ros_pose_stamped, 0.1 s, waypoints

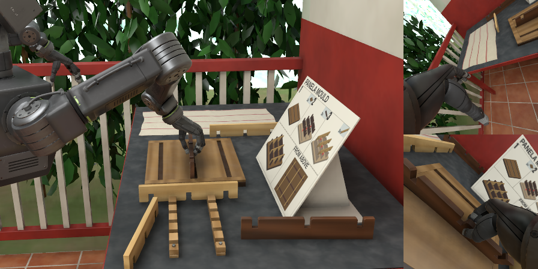R 547 -77 858, -1 0 -100, 86 -50 -1, 9, tips 13 29 104, 18 50 105, 3 50 104, -11 49 102, -23 48 91. L 360 408 1007, 0 0 -100, -100 0 0, 81, tips 13 10 103, 18 -89 104, 3 -89 105, -11 -90 102, -24 -88 86. Base. Camera -231 -1192 1392, 56 76 -34, 80 -59 -1
right_pose: {position: {x: 0.5471, y: -0.0772, z: 0.8580}, orientation: {x: -0.867, y: -0.499, z: 0.002, w: 0.002}}
right_gripper: {position: 0.0087}
right_thumb: {thumb_x: 0.0131, thumb_y: 0.0285, thumb_z: 0.1042}
right_index: {index_x: 0.0177, index_y: 0.0499, index_z: 0.1054}
right_middle: {middle_x: 0.0030, middle_y: 0.0498, middle_z: 0.1045}
right_ring: {ring_x: -0.0107, ring_y: 0.0486, ring_z: 0.1024}
right_little: {little_x: -0.0227, little_y: 0.0478, little_z: 0.0915}
left_pose: {position: {x: 0.3601, y: 0.4081, z: 1.0065}, orientation: {x: 0.707, y: -0.707, z: 0.000, w: 0.001}}
left_gripper: {position: 0.0806}
left_thumb: {thumb_x: 0.0126, thumb_y: 0.0103, thumb_z: 0.1033}
left_index: {index_x: 0.0178, index_y: -0.0890, index_z: 0.1043}
left_middle: {middle_x: 0.0033, middle_y: -0.0895, middle_z: 0.1053}
left_ring: {ring_x: -0.0106, ring_y: -0.0901, ring_z: 0.1021}
left_little: {little_x: -0.0237, little_y: -0.0878, little_z: 0.0858}
base: {forward: 0.0000, left: 0.0000, turn_left: 0.000}

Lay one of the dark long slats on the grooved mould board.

right_pose: {position: {x: 0.5523, y: -0.0748, z: 0.8600}, orientation: {x: -0.861, y: -0.509, z: -0.002, w: -0.005}}
right_gripper: {position: 0.0000}
right_thumb: {thumb_x: 0.0121, thumb_y: 0.0370, thumb_z: 0.1020}
right_index: {index_x: 0.0177, index_y: 0.0439, index_z: 0.1032}
right_middle: {middle_x: 0.0031, middle_y: 0.0487, middle_z: 0.1040}
right_ring: {ring_x: -0.0107, ring_y: 0.0464, ring_z: 0.1017}
right_little: {little_x: -0.0234, little_y: 0.0466, little_z: 0.0911}
left_pose: {position: {x: 0.3601, y: 0.4083, z: 1.0065}, orientation: {x: 0.707, y: -0.707, z: 0.000, w: 0.001}}
base: {forward: -0.0003, left: 0.0000, turn_left: 0.002}
